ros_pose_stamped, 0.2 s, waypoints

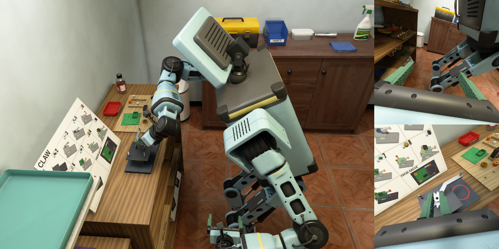R 524 51 984, 67 -34 -66, -45 -89 0, 14. L 166 288 752, -9 -96 -27, -100 8 1, 110. Base. Camera 260 990 1839, 5 -77 -63, -100 -2 -4
right_pose: {position: {x: 0.5242, y: 0.0511, z: 0.9836}, orientation: {x: 0.885, y: -0.210, z: 0.403, w: 0.097}}
right_gripper: {position: 0.0140}
left_pose: {position: {x: 0.1659, y: 0.2878, z: 0.7523}, orientation: {x: 0.542, y: -0.584, z: 0.405, w: 0.448}}
left_gripper: {position: 0.1100}
base: {forward: 0.0000, left: 0.0000, turn_left: 0.000}

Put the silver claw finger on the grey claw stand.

right_pose: {position: {x: 0.5242, y: 0.0516, z: 0.9807}, orientation: {x: 0.886, y: -0.210, z: 0.403, w: 0.096}}
right_gripper: {position: 0.0062}
left_pose: {position: {x: 0.1657, y: 0.2871, z: 0.7526}, orientation: {x: 0.542, y: -0.584, z: 0.405, w: 0.448}}
base: {forward: 0.0001, left: -0.0001, turn_left: 0.000}
